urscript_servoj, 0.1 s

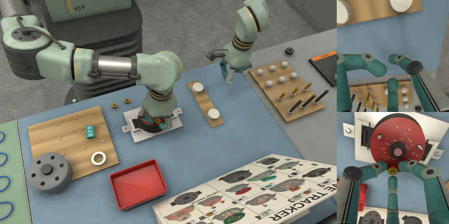R joints 98 -1 -99 72 -110 101 146, 524 72 62, 0 0 -100, 27 96 0, 24, tips 0 -20 147, 17 10 147, -17 10 146. L joints 98 63 -94 107 -123 113 -153, 459 358 79, 0 0 -100, -94 -34 -1, 9, tips 0 0 147, 16 -10 108, -16 -10 109. Torso joints 252. Base. Camera 845 -93 721, -44 27 -86, 40 91 8
servoj([1.7167, -0.0137, -1.7340, 1.2489, -1.9244, 1.7575, 2.5422]) # right
rq_move(212) # right
set_thumb([0.000, -0.020, 0.147]) # right
set_index([0.017, 0.010, 0.147]) # right
set_middle([-0.017, 0.010, 0.146]) # right
servoj([1.7191, 1.0927, -1.6358, 1.8652, -2.1436, 1.9717, -2.6647]) # left
rq_move(238) # left
set_thumb([0.000, 0.000, 0.147]) # left
set_index([0.016, -0.010, 0.108]) # left
set_middle([-0.016, -0.010, 0.109]) # left
set_torso([0.252])
set_base([0.000, 0.000, 0.0000])

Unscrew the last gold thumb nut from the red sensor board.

servoj([1.7090, -0.0115, -1.7270, 1.2524, -1.9382, 1.7641, 2.6723]) # right
rq_move(213) # right
set_index([0.017, 0.009, 0.146]) # right
set_middle([-0.018, 0.010, 0.146]) # right
set_thumb([0.000, -0.001, 0.147]) # left
set_index([0.016, -0.010, 0.109]) # left
set_base([0.000, 0.000, -0.0001])
